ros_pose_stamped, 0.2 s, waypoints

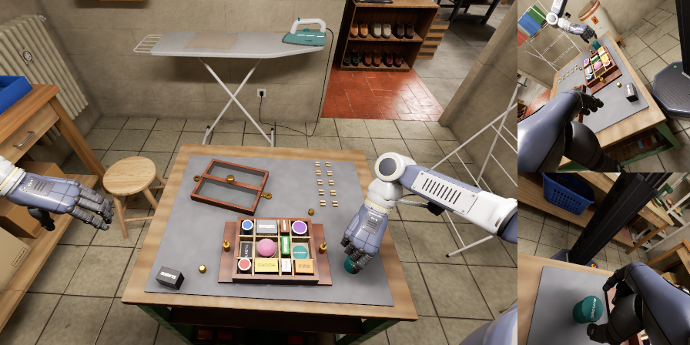R 362 -286 85, 0 0 -100, -80 59 0, 37, tips 15 11 125, 15 83 125, 7 44 74, -10 40 66, -22 39 59. L 430 364 211, 0 0 -100, 3 100 0, 96, tips 15 12 123, 21 -106 124, 4 -106 125, -13 -107 122, -28 -104 102. Base. Camera 112 -7 697, 67 -6 -74, -9 -100 0
right_pose: {position: {x: 0.3616, y: -0.2860, z: 0.0847}, orientation: {x: 0.451, y: -0.893, z: -0.001, w: 0.001}}
right_gripper: {position: 0.0372}
right_thumb: {thumb_x: 0.0148, thumb_y: 0.0110, thumb_z: 0.1246}
right_index: {index_x: 0.0148, index_y: 0.0827, index_z: 0.1253}
right_middle: {middle_x: 0.0067, middle_y: 0.0437, middle_z: 0.0737}
right_ring: {ring_x: -0.0101, ring_y: 0.0404, ring_z: 0.0660}
right_little: {little_x: -0.0216, little_y: 0.0395, little_z: 0.0593}
left_pose: {position: {x: 0.4298, y: 0.3635, z: 0.2113}, orientation: {x: 0.014, y: 1.000, z: 0.000, w: 0.001}}
left_gripper: {position: 0.0960}
left_thumb: {thumb_x: 0.0150, thumb_y: 0.0120, thumb_z: 0.1231}
left_index: {index_x: 0.0211, index_y: -0.1057, index_z: 0.1242}
left_middle: {middle_x: 0.0040, middle_y: -0.1062, middle_z: 0.1253}
left_ring: {ring_x: -0.0125, ring_y: -0.1069, ring_z: 0.1215}
left_little: {little_x: -0.0281, little_y: -0.1044, little_z: 0.1022}
base: {forward: 0.0000, left: 0.0000, turn_left: 0.000}

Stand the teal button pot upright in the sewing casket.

right_pose: {position: {x: 0.3610, y: -0.2867, z: 0.0733}, orientation: {x: 0.451, y: -0.893, z: -0.001, w: 0.001}}
right_thumb: {thumb_x: 0.0147, thumb_y: 0.0111, thumb_z: 0.1246}
right_index: {index_x: 0.0154, index_y: 0.0823, index_z: 0.1259}
right_middle: {middle_x: 0.0067, middle_y: 0.0432, middle_z: 0.0735}
right_ring: {ring_x: -0.0101, ring_y: 0.0405, ring_z: 0.0662}
right_little: {little_x: -0.0207, little_y: 0.0396, little_z: 0.0593}
left_pose: {position: {x: 0.4296, y: 0.3633, z: 0.2115}, orientation: {x: 0.015, y: 1.000, z: 0.000, w: 0.001}}
